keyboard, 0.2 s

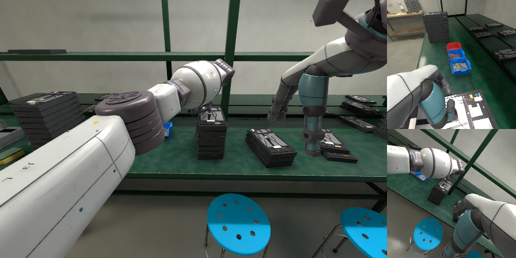R 205 151 294, 0 100 0, 2 0 100, 119, tips 21 -13 152, 30 130 154, 6 130 155. L 40 313 774, 19 89 41, 97 -25 9, 4, tips 24 -40 133, 27 -76 135, 9 -54 93. Camera 507, 0 47 88, 100 0 0

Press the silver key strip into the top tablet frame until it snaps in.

L> a1 r2 s1
